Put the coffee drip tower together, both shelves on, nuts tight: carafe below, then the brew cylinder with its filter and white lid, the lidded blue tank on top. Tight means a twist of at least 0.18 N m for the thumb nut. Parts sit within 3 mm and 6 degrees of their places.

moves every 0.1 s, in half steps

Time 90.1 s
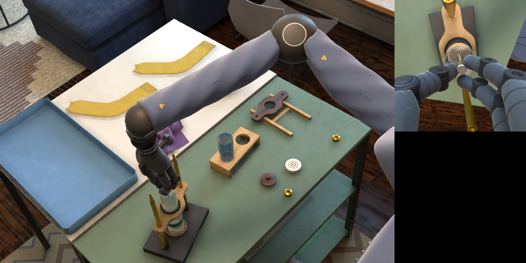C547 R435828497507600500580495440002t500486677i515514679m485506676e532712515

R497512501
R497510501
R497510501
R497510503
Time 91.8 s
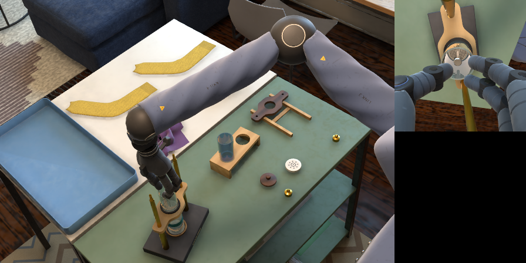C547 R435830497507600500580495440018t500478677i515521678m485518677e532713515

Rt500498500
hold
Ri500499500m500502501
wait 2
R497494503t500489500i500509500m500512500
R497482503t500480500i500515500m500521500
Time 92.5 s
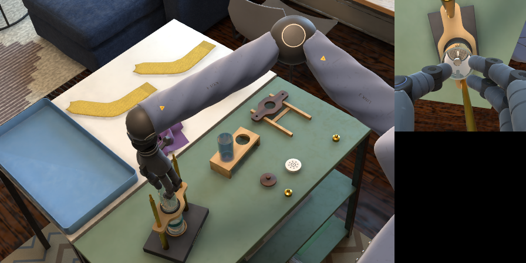C547 R435829497507600500580495440024t500475677i515522678m485522678e532712515

R499470504t500486500m500516500
R500462504499500502500t500495500m500507500
R500452504499500504500
R503446503498498506500
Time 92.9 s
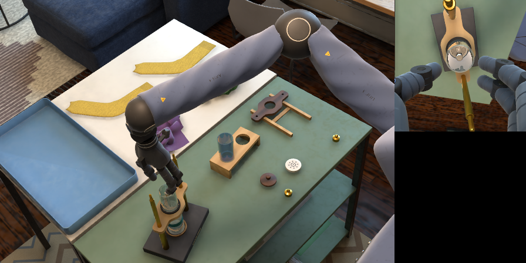C547 R435820497505600500580496440051t500462677i515535678m485537678e535708515

R503450503500498506500m500499500
R500460504500500506500
R499472502
R499482504499500502500
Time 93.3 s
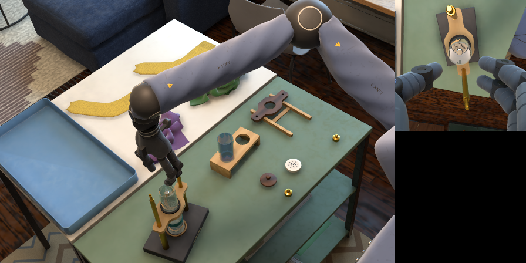C547 R436810497501600500580499441051t500462677i515535678m485536678e540702516

R497492501
hold
hold
hold
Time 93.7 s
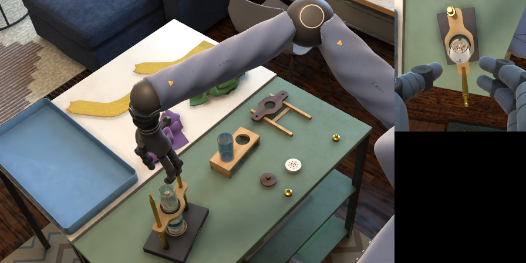C547 R436809497500600500580500441051t500462677i515535678m485536678e541701517

R511496504t500492500i500509500m500508500
R527488507t500489500i500511500m500510500e539472516
R548480509t500491500e557464525
R564478513500502500500m500505500e570464535
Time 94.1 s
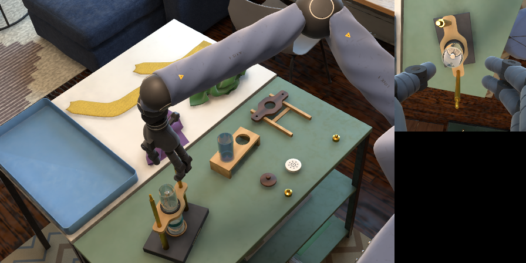C547 R444805499500600500580500440069t500453677i515545678m485545678e547698520

R577486522e581470545
R583500535e586476549
R582518543e583488551
R577530546e579498551
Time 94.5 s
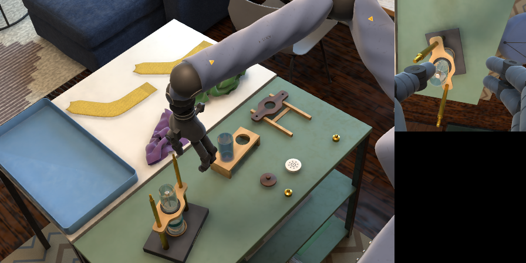C547 R462806506499600500580501440071t500453677i515546678m485546678e563695530

R573538549e577504550
R572540551e577504546
R572540552e577506544
R572538552e579504540
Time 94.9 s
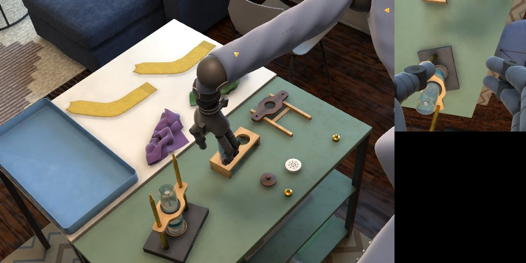C547 R479813517499600500580501440071t500453677i515546678m485546678e578698541

R572538552e579506538
R571538550e580508536
R571538550e582508533
R571538550e581508530
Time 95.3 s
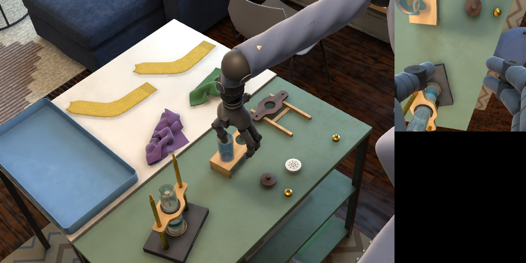C547 R495821528499600500580500440071t500453677i515546678m485546678e593702550

R571538550e581510528
R571540550e582512526
R571540550e584512523
R572540551e587510520
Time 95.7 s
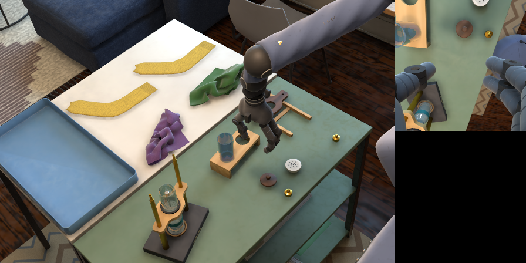C547 R511829539500600500580500440071t500453677i515546678m485546678e609706556

R570538552e587514520
R571540550e586518517
R568544551e585518514
R567550548e583520514
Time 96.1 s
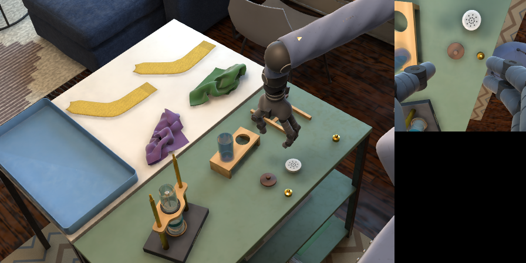C547 R527838549499600500580500440071t500453677i515546678m485546678e624712560

R561560542e574526514
R555572535e562538516
R544582530e548540515
R532588528500500500500e535542514
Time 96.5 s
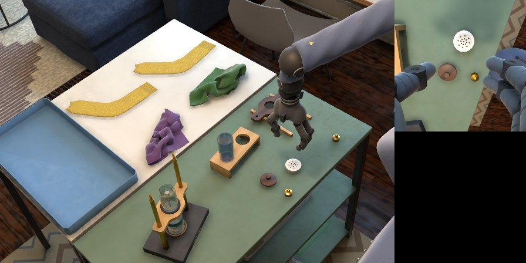C547 R539853557500600499580500440071t500453677i515546678m485546678e634720564

R520596519e524544516
R511596511e512556518
R504586506e520570521
R499572502e521566517
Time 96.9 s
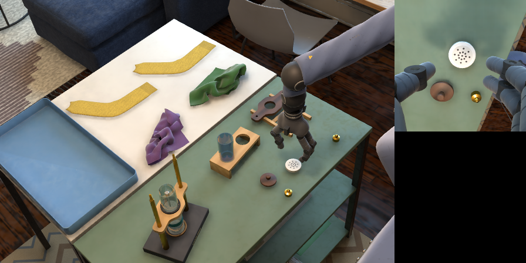C547 R542872559500600499580499440071t500453677i515546678m485546678e634734568

R500554500e520540510
R498538499
R497520501
hold
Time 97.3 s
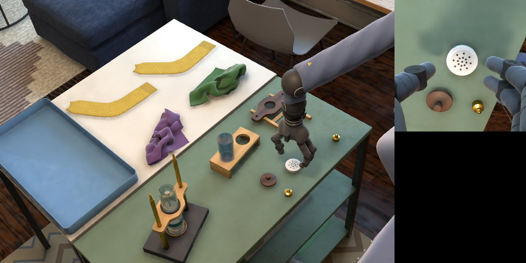C547 R542879559500600500580500440071t500453677i515546678m485546678e633741570

hold
hold
R498506499
R498510499
R500514500
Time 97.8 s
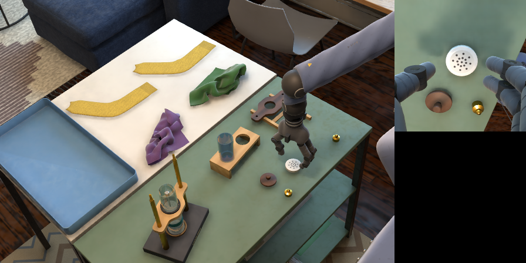C547 R542880559500600500580500440071t500453677i515546678m485546678e633742570

R500514500
R498514499
R496514499
R496514499
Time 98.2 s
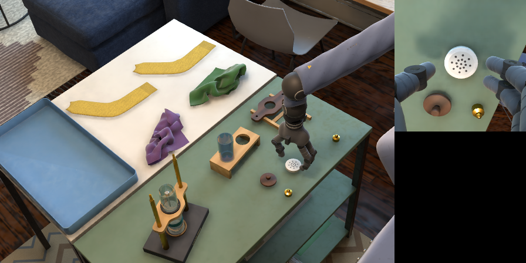C547 R542882558500600500580500440071t500453677i515546678m485546678e633743571

R498514499
R497514501
R497516501
R496516500
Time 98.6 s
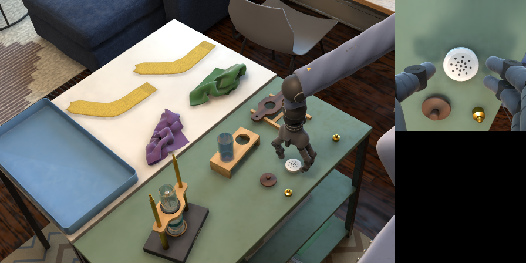C547 R542885558500600499580500440071t500453677i515546678m485546678e633745571

R496516500
R497514501
R499514502
R499514502
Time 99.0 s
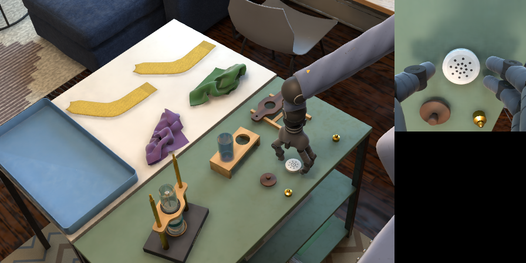C547 R542887558500600500580500440071t500453677i515546678m485546678e632747571

R497512501
R497510501
R497508501
R498508499
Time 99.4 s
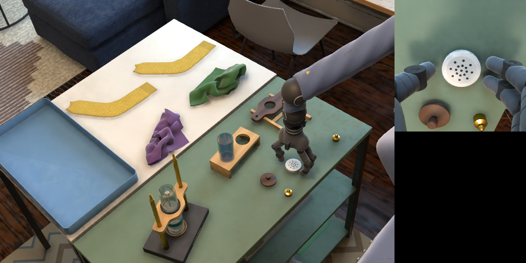C547 R542889558500600500580500440071t500453677i515546678m485546678e632748571

R498508499
hold
R497506501
R497508501
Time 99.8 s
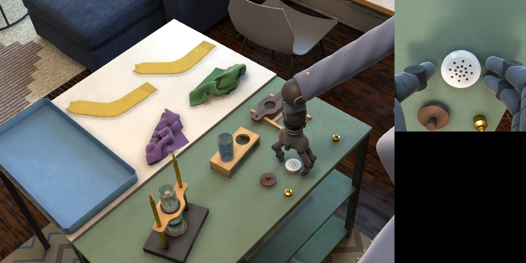C547 R542890558500600500580500440071t500453677i515546678m485546678e632748571

Re523508501
R497506501e527518502
R499506502e527518502
R497506501e523508501
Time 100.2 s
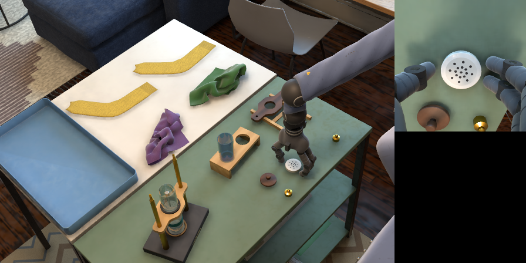C547 R542890558500600499580500440071t500453677i515546678m485546678e633752572

R497508501
R497502501i500501500
hold
hold
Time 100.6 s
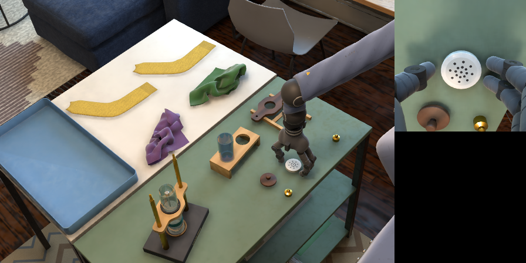C547 R542890558500600499580500440071t500452677i515546678m485546678e633753572

hold
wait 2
R497504501t500508500i500492500m500492500
R497506501t500512500i500488500m500488500
Rt500512500i500488500m500488500
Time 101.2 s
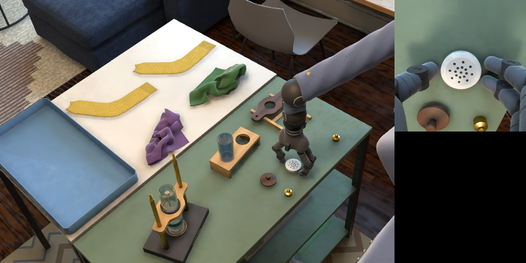C547 R542890558500600500580500440060t500459677i515541678m485541678e633753572

Rt500502500i500498500m500499500
Rt500504499i500498499m500497499
Rt500508498i500495499m500494499
Rt500513497i500491498m500490498
Rt500511497
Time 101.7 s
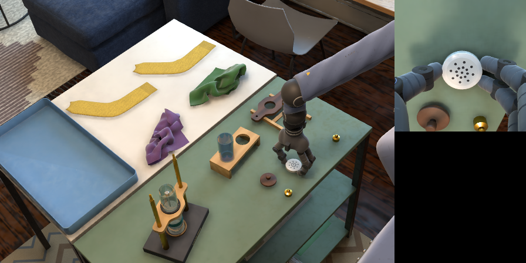C547 R542890558500600499580500440050t500465676i515537678m485537678e633753572

Rt500511497i500490498m500489498
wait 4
R497498501
R497492501
R498484499
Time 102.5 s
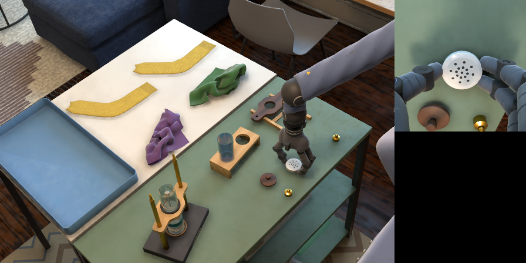C547 R542889558500600500580500440049t500464676i515536678m485536678e634752572

R498478499
R497470501
R496462500
R496448500e523456492
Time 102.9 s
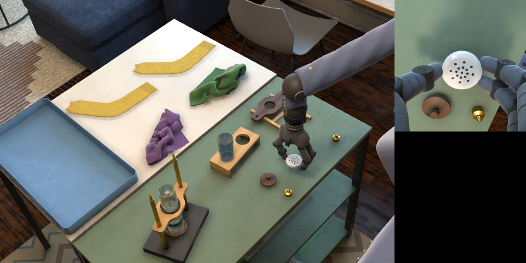C547 R542882558499600500580500440049t500464676i515536678m485536678e636749571

R493434497e522444489
R479424487501500498500
R465424480
R450430469
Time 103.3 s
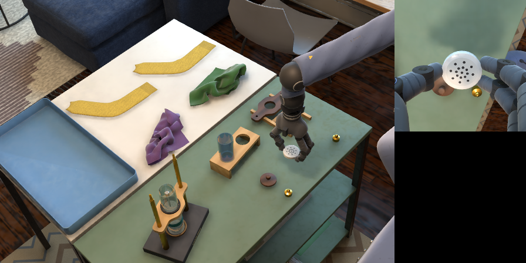C547 R538866556500600500580501440049t500464676i515536678m485536678e634738569

R440440461
R434444456e456454487
R434446456e454454486
R433444458e457456485
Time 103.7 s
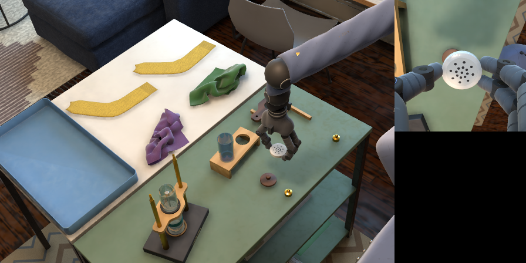C547 R525853546500600501580500440049t500464676i515536678m485536678e622730567

R435444459e457458483
R435448457e458458481
R435448457
R434446456e452438468
